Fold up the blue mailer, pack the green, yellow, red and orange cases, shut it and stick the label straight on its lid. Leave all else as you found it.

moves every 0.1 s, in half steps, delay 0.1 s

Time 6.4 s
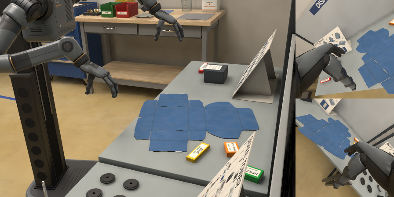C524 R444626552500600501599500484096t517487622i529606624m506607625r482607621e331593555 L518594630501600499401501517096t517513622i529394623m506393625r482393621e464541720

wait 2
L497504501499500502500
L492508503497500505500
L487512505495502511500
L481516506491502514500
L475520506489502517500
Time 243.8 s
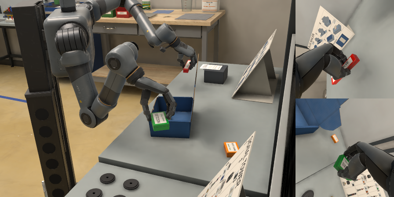C524 R499621484505594466599499512044t517517624i526577625m506577625r485572621e439642538 L543637651510594532405500530020t517473624i525438625m506437624r486441621e462552706

R480498513501506503500e611440616 L484492468
R489500514e572454577 L484494464
R497498510500500504500e525480526 L483492461500498500500
Re505496503 L482490458
L484490464
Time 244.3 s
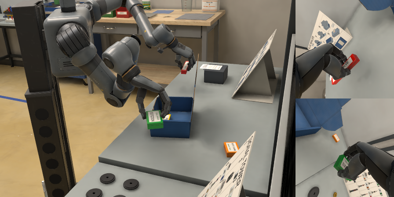C524 R495621487503594467600500509044t517517624i526577625m506577625r485572621e459633560 L539636642510594532404500529020t517473624i525438625m506437624r486441621e465551703

L491496482
hold
R501498503
hold
hold
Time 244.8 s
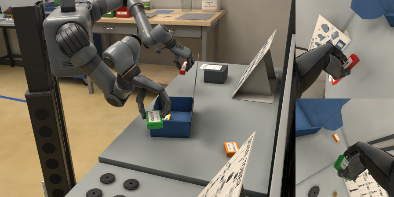C524 R495621486502594467600501509044t517517624i526577625m506577625r485572621e459632559 L537634638510594532404500529020t517473624i525438625m506437624r486441621e467551701

R500498496
R504494491
R511488487e508504475
R514484480e508506461
R518480473e510504452
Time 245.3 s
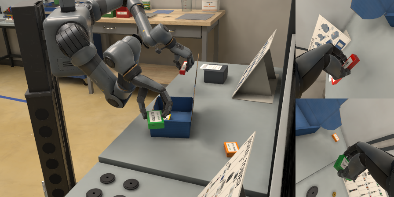C524 R496620484502594467600501509044t517517624i526577625m506577625r485572621e460633556 L537634638510594532404500529020t517473624i525438625m506437624r486441621e467551701

R519476469499500497500e504506442
R515478474e480518430
R511484483e452526419
R512484484500498500500e442522408
R518476477e449508400
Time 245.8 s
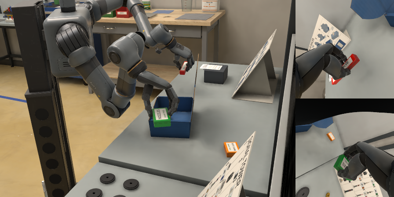C524 R501615478502594466600501509044t517517624i526577625m506577625r485572621e456636539 L537634637510594532404500529020t517473624i525438625m506437624r486441621e466551701

R524470474501496498500e456494394 Lr501508496
R530464470501494498500e463480393
R534456467500492500500e475464395
R543444465501488498500e492450401
R559436471499476497500e512436410
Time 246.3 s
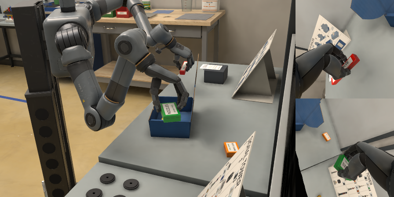C524 R508606470503594467599502513044t517517624i526577625m506577625r485572621e446633510 L537634637510594532404500529020t517474624i525438625m506437624r486441621e466551701

R573444491499458497500e517434424
R560476514501456498500e474446430
R535510528499464497500e429460435
R513530533499474497500e412468444
R504536533502478496500e415468455
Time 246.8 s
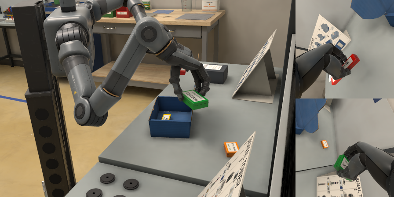C524 R523598470512594469590502543044t517517624i526577625m506577625r485572621e440617488 L537635638510594532404500529020t517474624i525438625m506437624r486441621e467551701

R501540534502482496500e425470466
R500542533501486498500e434472477
R495540529501490498500e442474483
R490534524501492498500e451476487
R488528521501494498500e461480490
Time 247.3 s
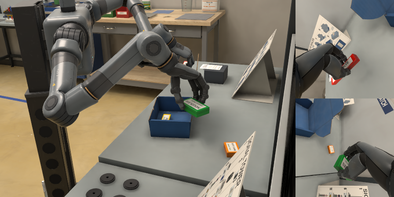C524 R523609478517594471583502556044t517517624i526577625m506577625r485572621e421609479 L537634637510594532404500529020t517474624i525438625m506437624r486441621e467551701

R490522515501496498500e470484492
R495516511e480488495
R497510507500498500500e487492498
hold
hold
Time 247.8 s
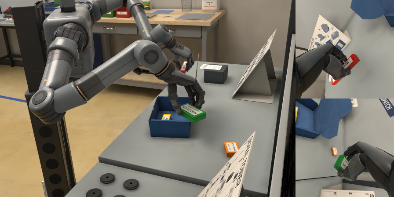C524 R522615482519594472581501559044t517517624i526577625m506577625r485572621e413605477 L537634637510594532404500529020t517474624i525438625m506437624r486441621e467551701

hold
hold
hold
L495498473500498500500
L488498443
L482498413500496500500e545504448
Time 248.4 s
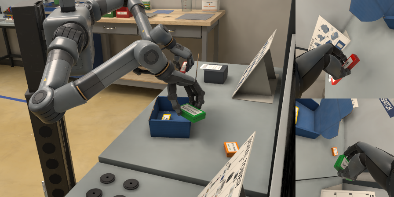C524 R521615482519594472581501559044t517517624i526577625m506577625r485572621e413605478 L536634634510594532404500528020t517474624i525438625m506437624r486441621e468551700

L478498394e554502426
L477498387500496500500e554504415
L477498387e549512413
L477498387500496500500e544512406
L477498387e536512398
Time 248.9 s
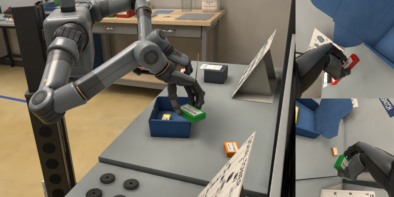C524 R521615482519594472581501559044t517517624i526577625m506577625r485572621e413605477 L530634605508594532403500525020t517474624i525438625m506437624r486441621e481553680

L475498386500498500500e528516400
L474500388500496500500e520518399
L474498388e511516394
L477498387499498497500e502516394
L476504388499496497500e494524393
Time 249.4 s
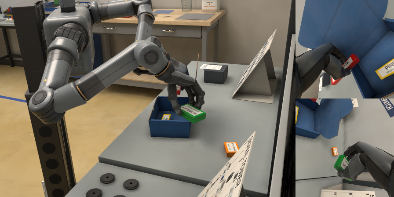C524 R521616482519594472581501559044t517517624i526577625m506577625r485572621e413605478 L524634573507594533402500521020t517474624i525438625m506437624r486441621e488557652

L477516396e486530396
L483552421500498500500e483540416
L490584451498498499500e484568441
L497596479e487586476
L500590496e487588494
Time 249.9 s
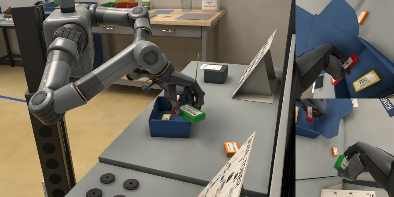C524 R521615482519594473581501559044t517517624i526577625m506577625r485572621e413605477 L519647551506594533402500518020t517474624i525438625m506437624r486441621e484569627

L501574503e488568497
L501556503e489552499
L501534503e492538503
L499520502e495526502
L501510503e497514501
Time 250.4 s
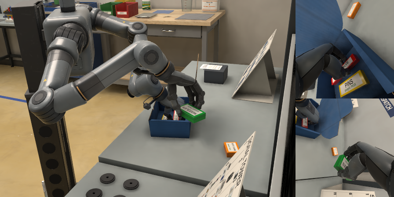C524 R521615482519594473581501559044t517517624i526577625m506577625r485572621e413605478 L519663551507594533402500518020t517474624i525438625m506437624r486441621e481586626

hold
hold
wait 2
Rr499496500
hold
L499498502
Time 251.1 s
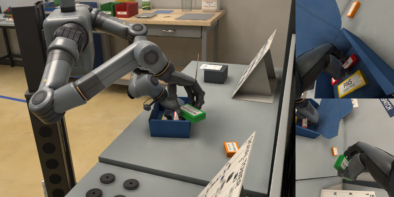C524 R521615482519594473581501559044t517517624i526577625m506577625r485572621e413605478 L520664551507594533402501518020t517474624i525438625m506437624r486441621e481587626

Ri499478495r500495499
hold
hold
L496500498t502479494i499512496m500505498r500503499
L496502498502500501500t500499500i500501500m500501500r500501500
Lt500501500i500499500m500499500r500499500
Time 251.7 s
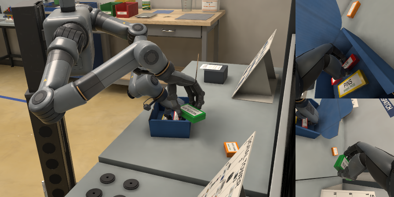C524 R521615482519594473581501559044t517517624i526577625m506577625r485572621e413605478 L519664551507594533402501518020t517474624i525438625m506437624r486441621e481587626

L497498501t500501500i500498500m500498500r500498500
L499490502t500501500i500498500m500498500r500497500
L500478500t500502500i500498500m500497500r500496500
L500458500t500506499i501492499m500493499r499490500
L498438499t500503499i501493499r499490500
